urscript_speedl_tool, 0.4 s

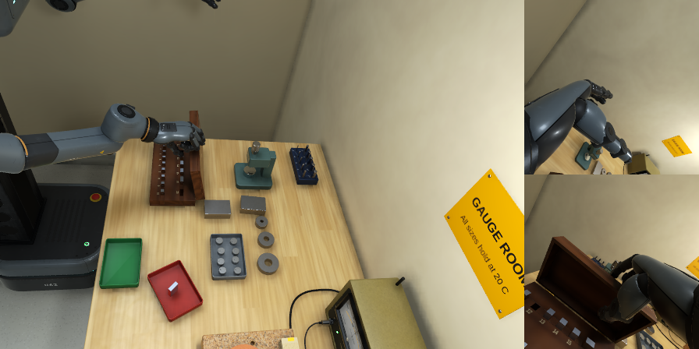R -57 771 763, 43 89 13, 86 -45 25, 34, tips 17 12 124, 27 80 125, 6 44 74, -13 40 66. L -82 437 1013, 64 10 -76, -74 -18 -65, 96, tips 17 13 122, 29 -106 124, 6 -107 125, -18 -107 121. Camera 1674, 14 73 66, 98 -19 0

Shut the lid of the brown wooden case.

speedl(in_tool([0.051, -0.109, -0.026, -0.27, 0.00, 0.00]), a=5) # right
rq_move(167) # right
set_thumb([0.000, 0.000, 0.000]) # right
set_index([0.000, 0.000, 0.000]) # right
set_middle([0.000, 0.000, 0.000]) # right
set_ring([0.000, 0.000, 0.000]) # right
speedl(in_tool([0.000, 0.000, 0.000, 0.00, 0.00, 0.00]), a=5) # left
rq_move(0) # left
set_thumb([0.000, 0.000, 0.000]) # left
set_index([0.000, 0.000, 0.000]) # left
set_middle([0.000, 0.000, 0.000]) # left
set_ring([0.000, 0.000, 0.000]) # left
